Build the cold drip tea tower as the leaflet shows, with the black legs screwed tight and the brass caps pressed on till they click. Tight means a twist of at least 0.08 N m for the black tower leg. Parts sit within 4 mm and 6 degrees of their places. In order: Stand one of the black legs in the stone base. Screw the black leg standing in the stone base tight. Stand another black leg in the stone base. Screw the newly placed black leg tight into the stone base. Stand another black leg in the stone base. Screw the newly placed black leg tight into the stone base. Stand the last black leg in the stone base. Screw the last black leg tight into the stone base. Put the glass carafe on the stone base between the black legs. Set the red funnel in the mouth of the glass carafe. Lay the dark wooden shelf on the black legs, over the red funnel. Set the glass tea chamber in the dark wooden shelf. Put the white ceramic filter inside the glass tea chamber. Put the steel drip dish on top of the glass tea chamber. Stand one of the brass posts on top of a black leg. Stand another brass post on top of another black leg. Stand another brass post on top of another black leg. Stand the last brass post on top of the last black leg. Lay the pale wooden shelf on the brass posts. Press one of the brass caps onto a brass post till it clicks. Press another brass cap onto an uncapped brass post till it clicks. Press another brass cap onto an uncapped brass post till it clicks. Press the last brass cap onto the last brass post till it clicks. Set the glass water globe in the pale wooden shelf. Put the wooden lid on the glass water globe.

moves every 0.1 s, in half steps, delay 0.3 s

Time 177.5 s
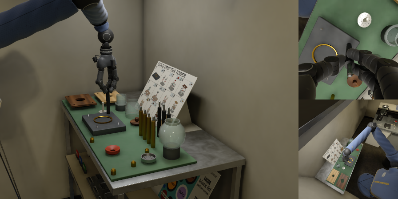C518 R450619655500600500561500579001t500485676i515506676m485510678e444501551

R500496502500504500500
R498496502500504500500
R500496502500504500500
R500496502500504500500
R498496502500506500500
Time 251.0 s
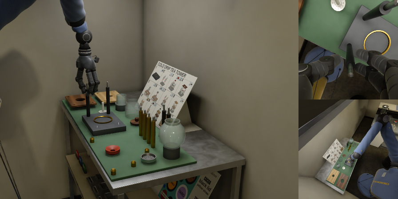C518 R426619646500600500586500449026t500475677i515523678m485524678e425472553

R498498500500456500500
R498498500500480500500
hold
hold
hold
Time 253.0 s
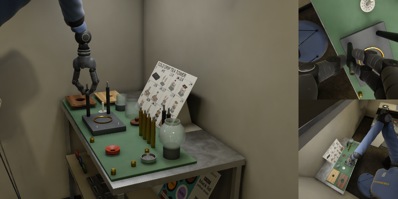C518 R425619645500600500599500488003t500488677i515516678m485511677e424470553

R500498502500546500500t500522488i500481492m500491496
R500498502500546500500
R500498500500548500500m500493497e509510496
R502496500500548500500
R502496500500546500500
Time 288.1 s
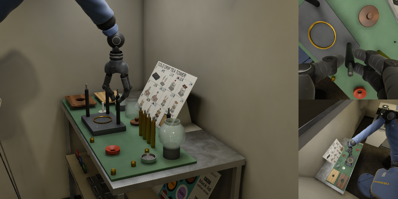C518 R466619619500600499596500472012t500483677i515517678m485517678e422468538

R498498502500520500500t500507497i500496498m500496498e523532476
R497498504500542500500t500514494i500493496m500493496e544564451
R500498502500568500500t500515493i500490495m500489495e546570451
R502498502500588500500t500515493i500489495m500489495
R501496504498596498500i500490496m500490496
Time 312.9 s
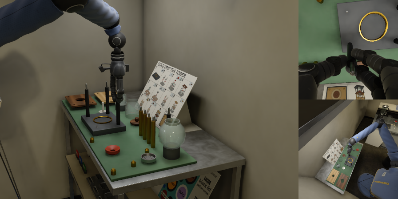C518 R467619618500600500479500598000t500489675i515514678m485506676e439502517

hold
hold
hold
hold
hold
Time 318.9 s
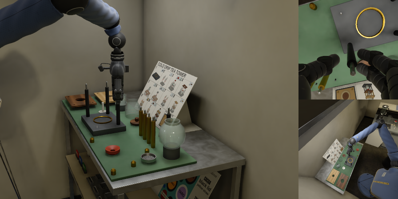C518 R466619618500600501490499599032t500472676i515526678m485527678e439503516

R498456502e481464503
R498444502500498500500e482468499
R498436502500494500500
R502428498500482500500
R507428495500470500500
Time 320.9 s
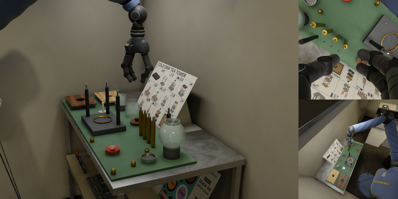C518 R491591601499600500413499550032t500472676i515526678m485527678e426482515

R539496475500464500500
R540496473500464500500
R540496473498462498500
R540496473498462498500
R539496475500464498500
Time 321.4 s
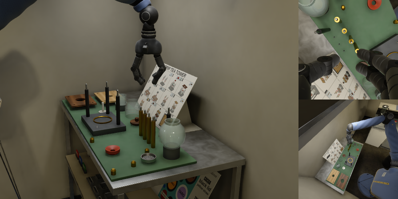C518 R503591593499600500401499516031t500472676i515526678m485526678e427481517

R539498475500464498500e513514506
R540502473500462498500e520528502
R542516469498462498500e524532504
R542534471498466498500
R530556479500476498500e531548498
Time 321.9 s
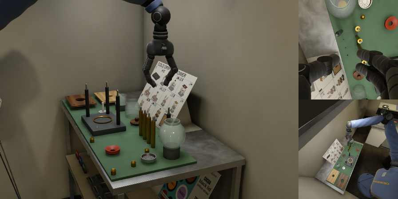C518 R515591585500600500402500481031t500472676i515526678m485526678e429483518

R516576489500488500500e537568485
R507580493
R500572498
R496560501e523554486
R495552503e523560484
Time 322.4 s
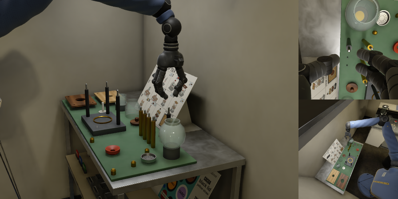C518 R524606579499600500409499459031t500472676i515526678m485526678e436495517

R498544502500500498500e518550489
R498534502
R497520504
R497510504
R497504504
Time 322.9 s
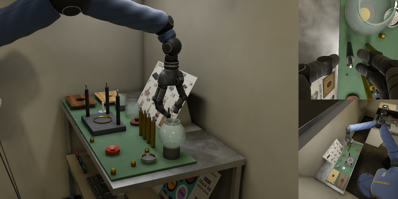C518 R524622579500600500409500459031t500472676i515526678m485526678e440506514

hold
hold
Rt500504500i500496500m500496500
Rt500505500i500495500m500495500
Ri500495500m500495500
Rt500505500i500495500m500495500
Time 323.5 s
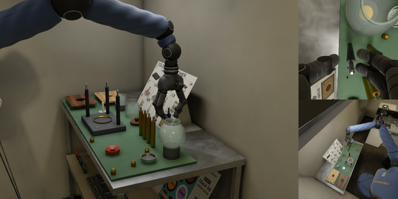C518 R524625579500600500409500459031t500472676i515525678m485526678e440507514

Rt500505500i500495500m500495500
Ri500495500m500495500
Rt500505500i500495500m500495500
Rt500504500i500495500m500495500
Rt500505500i500495500m500495500
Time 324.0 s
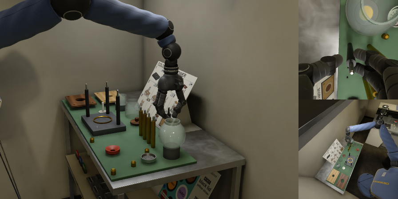C518 R524625579500600500409500459015t500480676i515518678m485518678e440507514

Rt500499500i500495500m500495500
Rt500503499i500498499m500498499
Rt500508496i500495497m500494497
Rt500514494i500493496m500492496
Rt500514494i500492496m500491496
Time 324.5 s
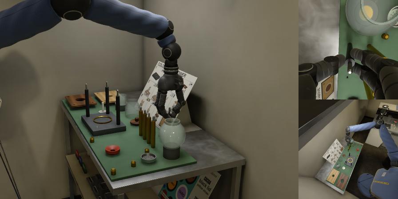C518 R524624579500600500409500459008t500483677i515512679m485513679e440507514

Ri500491497m500490496
hold
hold
Rm500491496
hold
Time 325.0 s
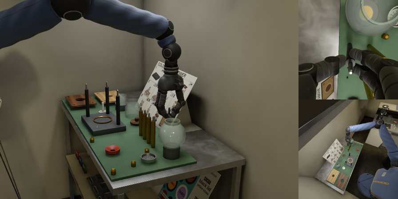C518 R524625579500600500409500459003t500486676i515511678m485512678e440507514

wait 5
R498488502
R498478502
R498468502
R498458502
R498446502
R498434502
R496422499
R498412500500496500500e487460518
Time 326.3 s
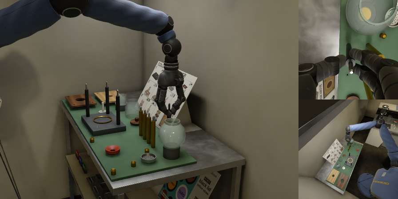C518 R524618579500600500409500459003t500486676i515511678m485512677e438503514

R496408501498486500500e485454526
R493408503498474500500e483454527
R487420506498468502500e483460525
R480434509498466502500e484464521
R469452513498464500500e484468509
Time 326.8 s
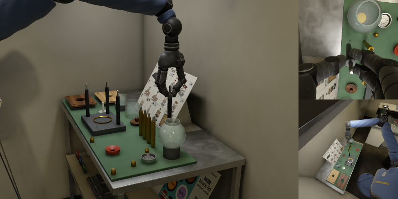C518 R524596579501600500412501452003t500486676i515511678m485512677e433491516

R457466514500464500500e482474499
R448480517500464502500
R446490518498464502500
R445496520498462502500
R443498520500462500500
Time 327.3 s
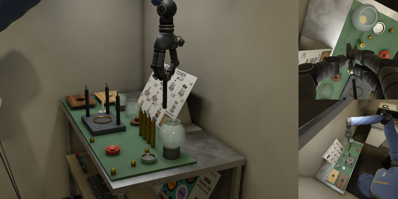C518 R516583582501600499432500426003t500486676i515511678m485512677e426481516

R443498520500464500500
R443496520500464502500
R443496522500464502500
R445496522500464502500
R445494520500464502500
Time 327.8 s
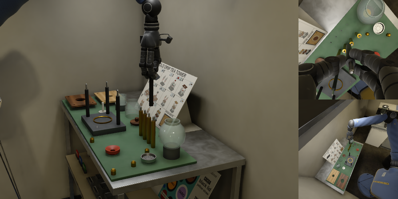C518 R502583587501600498462499408003t500486676i515511678m485512677e422477512

R443496520500464502500e487486494
R443498520500464500500e487486494
R443496520500464500500e487488494
R443496520500464502500
R443496520500464502500
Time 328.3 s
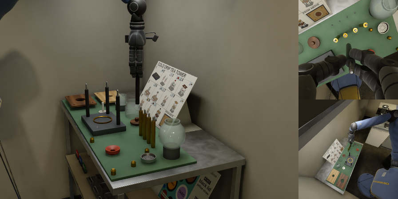C518 R487583592501600498495498400003t500486676i515511678m485512677e417472510

R443496520500462502500
R443496520500464500500
R443496520500464500500
R443496520500464502500
R445496520498464502500e489486504
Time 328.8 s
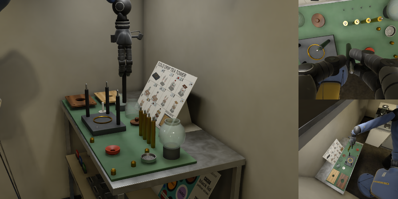C518 R473583597502600498530497405003t500486676i515511678m485512677e413469508

R445498520498462502500e487486504
R443498520500462502500e488490500
R443498520500464502500e493494495
R446502518500464500500e508510491
R448512519500464502500e521526488
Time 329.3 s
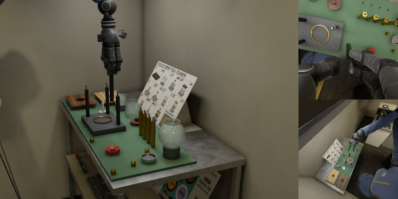C518 R458583602503600497561496421003t500486676i515511678m485512677e409465509

R452524518500464502500e521526494
R458534517500464502500e518518501
R469544513500464500500e521516506
R478554508500464500500e525522507
R487562506500470502500e529528507
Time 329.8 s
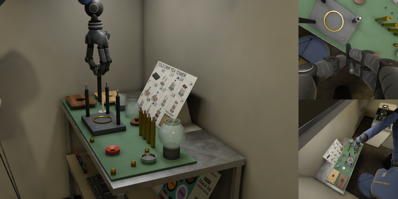C518 R445587607503600498584496446003t500486676i515511678m485512677e412468508

R494566501500476502500
R498558500500484500500
R498550500
R498540502500498498500
R497530504
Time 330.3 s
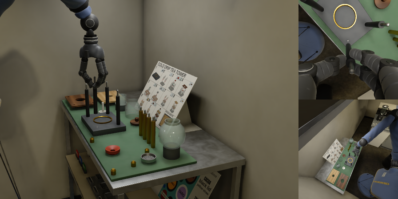C518 R441603608503600498596497472003t500486676i515511678m485512677e419474512

R495520503
R498512502e504508499
Re501504496
hold
hold
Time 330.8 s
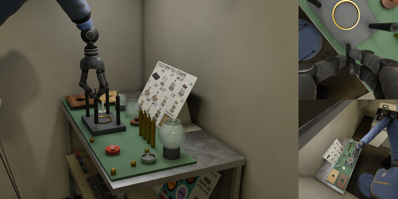C518 R442613608504600498596496474003t500486676i515511678m485512677e423478513

hold
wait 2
R498498502502500500500
R498498500506500501500
R498500500506500499500
R498500500
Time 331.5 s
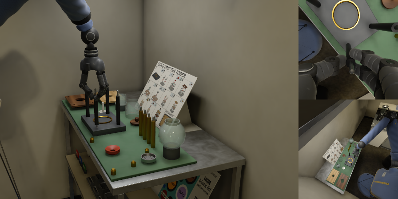C518 R442614608504600499596496473003t500486676i515511678m485512677e423478513

R496500501
R495500503
R498500502
R498500502
R498500502
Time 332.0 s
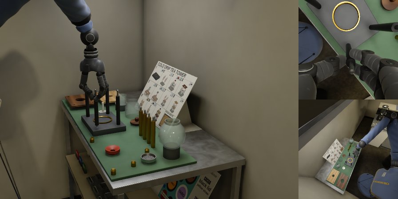C518 R442614608504600501596497473003t500486676i515511678m485512677e423480510

R496500501
R498500502
R498502502
hold
R498500502
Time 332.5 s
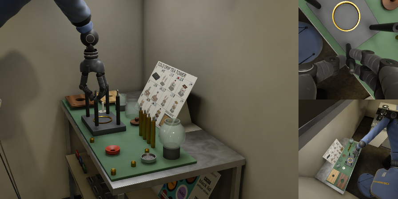C518 R442615608504600501596497473003t500486676i515511678m485512677e424480510

R498500502
R498502502
hold
R496500501
R496500501
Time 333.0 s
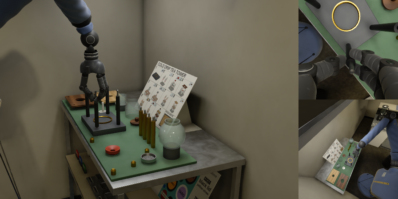C518 R442616608504600501596497473003t500486676i515511678m485512677e424481510

R498500502
R500500502
R498496502
hold
hold
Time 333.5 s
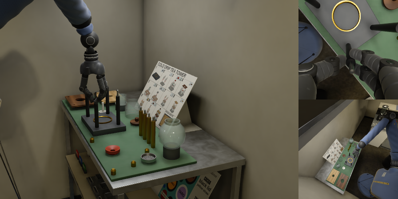C518 R442617608504600501596497473003t500486676i515511678m485512677e425482510

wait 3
R498498502500516500500
R497498504500532500500
R497498504500538500500
R500500502500538500500
R500498502500538500500
R498498502500538500500e503504505
R497500504500540500500e503502505
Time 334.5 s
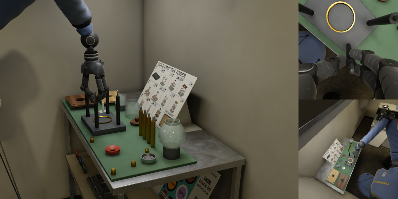C518 R442617608504600501586497449003t500486676i515511678m485512677e426483510

R497498504500538500500
R500498502500538500500
R500498502500538500500
R498498502500538500500
R498498502498538500500
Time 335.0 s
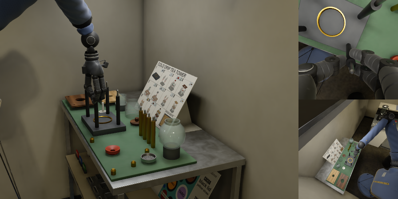C518 R442617609504600499562497422003t500486675i515511678m485512677e426483512

R500498502498538500500e504504503
R500498502500538500500e502504500
R498498500500538500500e505508497
R498498500500538500500e507510497
R498498500500538500500e507508497
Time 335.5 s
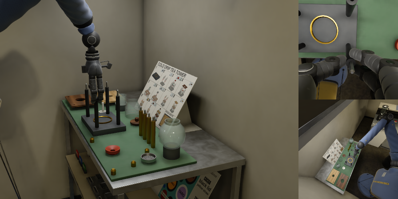C518 R442617609503600498531497405003t500486675i515511678m485512677e427484513

R498498500500538500500e505508497
R498498500500538500500
R498498500500538500500
R498498500500538500500
R498498500498538500500
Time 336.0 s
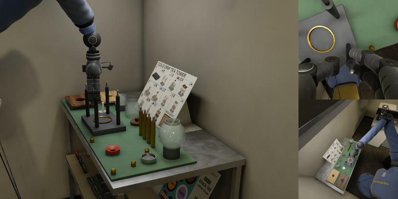C518 R443617609502600497495497400003t500486676i515511678m485512677e428486513

R498498500498538500500
R498498500500538500500e503506496
R498498500500538500500
R496498499500538500500
R496498499500538500500
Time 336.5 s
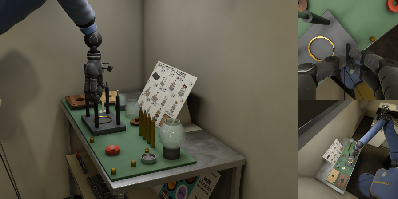C518 R443617609501600496460497409003t500486676i515511678m485512677e430487513

R496498499500538500500
R496498499500538500500
R496498499498538500500e502506498
R496498499498538500500e502506498
R496498499500538500500e503510494
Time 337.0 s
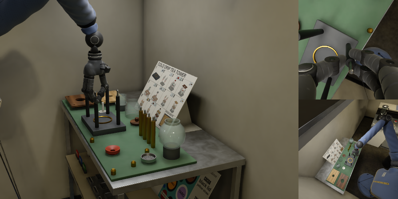C518 R443617608499600497430497429003t500486676i515511678m485512677e431490511

R496498499500538502500e506512491
R496498499500538502500e505512493
R496498499500538500500e504512491
R496498499500538500500e504512491
R496498499500538500500
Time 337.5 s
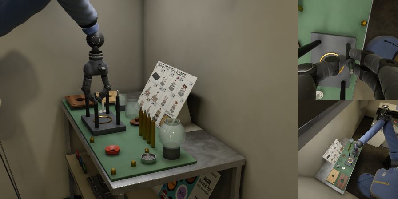C518 R443617608498600497409496459003t500486676i515511678m485512677e431491511

R496498499500538500500
R496498499500538500500
R496498499500538500500
R494498499498538500500e501508494
R494498499498538500500e501506494
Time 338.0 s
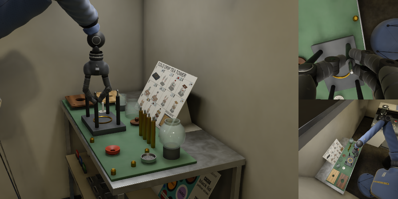C518 R443617608497600498400497494003t500486676i515511678m485512677e432494508

R494498501500538500500e502510490
R494498499500538500500e502512488
R494498499500538500500e502514488
R494498501500538500500e504514489
R494498501500538500500e504512489
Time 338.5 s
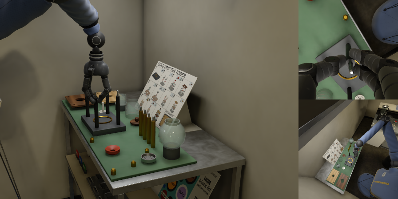C518 R443617608497600499405497530003t500486676i515510678m485512677e432495507

R494498501500536500500e502512490
R494498501500538502500e502512490
R494498501500538502500
R494498501500538500500
R494498501500538500500
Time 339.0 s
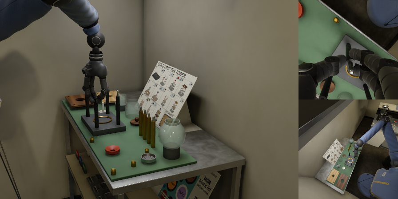C518 R443617607496600500422497562003t500486676i515510678m485512677e432497505

R494498501500538500500
R494498501500538500500e500508490
R494498501500538500500e499506492
R494498501500536500500e502510490
R494498501500536500500e502512490
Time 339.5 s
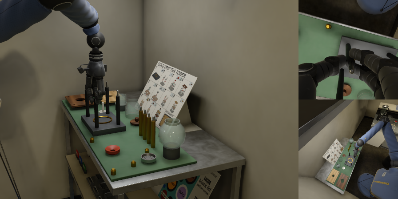C518 R443617607496600502449497586003t500486676i515510678m485512677e433499503

R493498503500538500500e502510490
R493498503500538500500e501510492
R493498503500538500500e501510492
R493498503500538500500e501512492
R493496503500538500500e501510492
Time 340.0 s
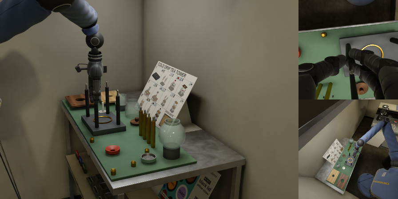C518 R442617607497600503483497598003t500486676i515510678m485512677e433501501

R493496503500538500500e501510492
R495498503500538500500e501510492
R495498503500538500500e501510492
R495496503500538500500e501510492
R495496503500536500500e501508494
